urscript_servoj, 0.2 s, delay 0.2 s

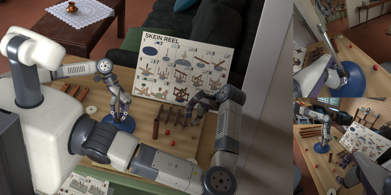R joints 22 76 -7 101 111 -79 -17, 456 -379 931, -21 27 -94, 79 62 0, 30, tips 14 24 125, 24 69 126, 7 69 125, -10 40 66, -22 39 59. L joints 63 14 -71 73 99 -73 -32, 495 -62 778, -37 -1 -93, -4 100 0, 8, tips 16 -31 124, 16 -64 126, 6 -44 64, -10 -41 56, -22 -41 51. Torso joints 591. Base. Camera -631 -614 1928, 72 28 -64, 40 -92 6
servoj([0.3767, 1.3338, -0.1305, 1.7565, 1.9346, -1.3728, -0.3042]) # right
rq_move(176) # right
set_thumb([0.014, 0.024, 0.125]) # right
set_index([0.024, 0.069, 0.126]) # right
set_middle([0.007, 0.069, 0.125]) # right
set_ring([-0.010, 0.040, 0.066]) # right
set_little([-0.022, 0.039, 0.059]) # right
servoj([1.1029, 0.2524, -1.2351, 1.2742, 1.7322, -1.2762, -0.5574]) # left
rq_move(234) # left
set_thumb([0.016, -0.031, 0.124]) # left
set_index([0.016, -0.064, 0.126]) # left
set_middle([0.006, -0.044, 0.064]) # left
set_ring([-0.010, -0.041, 0.056]) # left
set_little([-0.022, -0.041, 0.051]) # left
set_torso([0.591])
set_base([0.000, 0.000, 0.0000])

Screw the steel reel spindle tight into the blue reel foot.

servoj([0.3749, 1.3365, -0.1279, 1.7612, 1.9363, -1.3707, -0.3005]) # right
rq_move(175) # right
set_thumb([0.015, 0.025, 0.125]) # right
set_index([0.024, 0.070, 0.125]) # right
set_little([-0.021, 0.039, 0.060]) # right
servoj([1.2622, -0.0873, -1.3955, 0.7309, 1.9022, -1.7387, -1.3253]) # left
rq_move(255) # left
set_thumb([0.016, -0.041, 0.121]) # left
set_index([0.017, -0.050, 0.122]) # left
set_middle([0.006, -0.045, 0.063]) # left
set_ring([-0.010, -0.043, 0.056]) # left
set_little([-0.021, -0.041, 0.051]) # left
set_base([0.000, 0.000, 0.0002])
